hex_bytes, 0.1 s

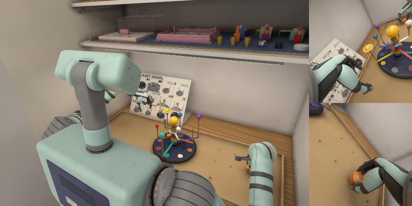R 391 696 628, 0 100 0, 39 0 92, 30, tips 13 18 104, 20 61 105, 5 60 105. L -83 542 945, 8 99 -15, -89 0 -46, 32, tips 13 -9 105, 13 -69 105, 5 -36 63. Base. Camera 737, -3 48 88, 100 6 0

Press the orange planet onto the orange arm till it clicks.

8017FA7D4800800800CF98008008008008008008008008008008008008008008009B6800800800800800800800800800800800800
